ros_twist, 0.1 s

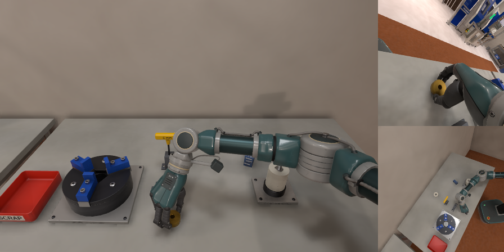R 581 18 19, 0 0 -100, -34 94 0, 38, tips 15 20 124, 24 73 125, 6 73 125, -10 40 63, -21 39 58. Base. Camera 213 207 590, 69 -47 -55, -58 -82 -2

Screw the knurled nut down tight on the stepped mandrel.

twist: {linear: {x: 0.000, y: 0.000, z: 0.000}, angular: {x: 0.00, y: 0.00, z: 0.00}}
gripper: {position: 0.023}
thumb: {thumb_x: -0.003, thumb_y: 0.012, thumb_z: 0.004}
index: {index_x: 0.000, index_y: -0.012, index_z: 0.004}
middle: {middle_x: 0.003, middle_y: -0.013, middle_z: 0.003}
ring: {ring_x: 0.000, ring_y: 0.000, ring_z: -0.011}
little: {little_x: 0.000, little_y: 0.000, little_z: 0.000}
cmd_vel: {linear: {x: 0.000, y: 0.000}, angular: {z: 0.00}}
